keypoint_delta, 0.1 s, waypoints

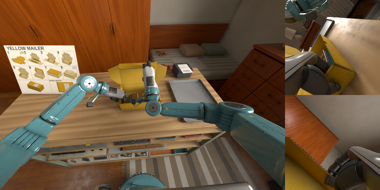R 16 285 449, -8 16 98, -1 -99 16, 0, tips 15 39 123, 21 51 125, 4 52 125. L -131 472 375, 2 97 26, -99 5 -9, 3, tips 15 -37 123, 22 -54 125, 4 -55 124. Base. Head -4 48. Camera 1330, 0 74 67, 100 0 0

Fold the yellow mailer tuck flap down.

R499510501502503499502503500t499500500i499500500m500500501 L500500500504501500495501500t504470485i497521489m500509495 B500500500 E503496
